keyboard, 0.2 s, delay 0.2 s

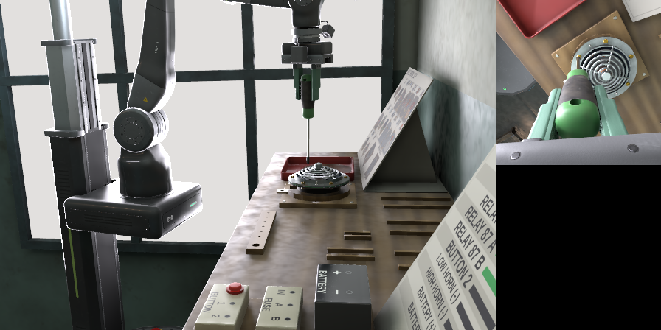R 134 144 1297, 0 100 0, 80 0 -60, 31. Base. Camera 378, -1 23 97, 100 4 0

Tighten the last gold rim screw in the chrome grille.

> q3 x10
